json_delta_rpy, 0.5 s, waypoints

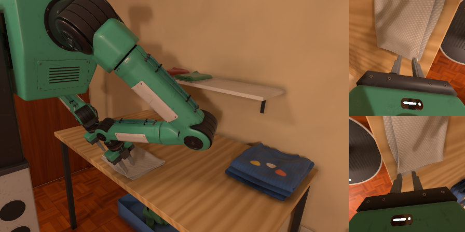R 297 -78 61, 43 -1 -90, 90 0 43, 28. L 321 140 67, 46 1 -89, -89 0 -46, 29. Base. Camera -214 -808 584, 69 65 -32, 69 -72 4

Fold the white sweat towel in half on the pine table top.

{"right": {"position": {"x": -8.7, "y": 1.3, "z": -42.3}, "rotation": {"roll": 0.3, "pitch": 16.7, "yaw": 0.0}}, "left": {"position": {"x": -0.3, "y": -0.1, "z": -0.3}}}
